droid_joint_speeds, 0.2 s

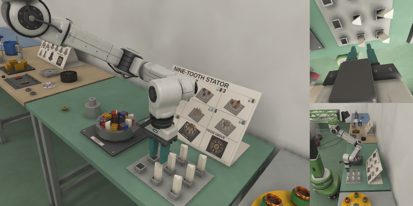R joints 13 61 89 101 -62 -96 -109, 482 -403 119, 0 0 -100, -6 -100 0, 33. Torso joints 566. Base. Camera -1 -755 616, 70 55 -46, 64 -77 5

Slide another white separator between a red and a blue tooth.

[-0.04, -0.13, 0.11, -0.13, 0.15, 0.14, 0.10, 0.65, 0.000, 0.000, 0.000, 0.00]
